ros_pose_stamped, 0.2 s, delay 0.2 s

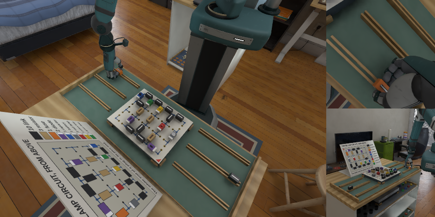R 310 -366 43, -59 13 -80, 78 -16 -60, 11, tips 18 51 120, 23 75 98, 5 78 104. Base. Camera 785 68 599, -53 -20 -83, -43 90 5
pose: {position: {x: 0.3098, y: -0.3658, z: 0.0426}, orientation: {x: -0.737, y: -0.597, z: 0.200, w: 0.247}}
gripper: {position: 0.0109}
thumb: {thumb_x: 0.0176, thumb_y: 0.0507, thumb_z: 0.1197}
index: {index_x: 0.0225, index_y: 0.0754, index_z: 0.0985}
middle: {middle_x: 0.0051, middle_y: 0.0778, middle_z: 0.1042}
base: {forward: 0.0000, left: 0.0000, turn_left: 0.000}

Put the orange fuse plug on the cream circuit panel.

pose: {position: {x: 0.3098, y: -0.3659, z: 0.0457}, orientation: {x: -0.737, y: -0.597, z: 0.200, w: 0.247}}
gripper: {position: 0.0000}
thumb: {thumb_x: 0.0192, thumb_y: 0.0583, thumb_z: 0.1156}
index: {index_x: 0.0225, index_y: 0.0745, index_z: 0.0986}
middle: {middle_x: 0.0051, middle_y: 0.0772, middle_z: 0.1042}
